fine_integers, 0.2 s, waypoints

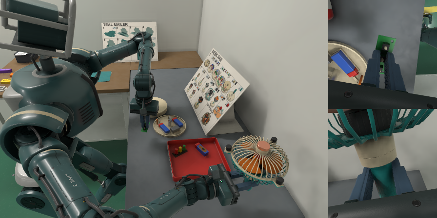R 642 -280 127, 99 13 1, 13 -99 -1, 29. L 324 48 85, 0 0 -100, -96 27 0, 9. Base. Camera 332 -642 673, 8 80 -59, 100 -10 1
64242,-28021,12688,-21364,-1238,-21642,2857,32361,4799,8526,18950,-25038,-36,881,0,0,0

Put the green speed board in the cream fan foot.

64235,-28006,12775,-21351,-1237,-21663,0,35589,8534,8788,15516,-27265,-75,0,-15,6,-1
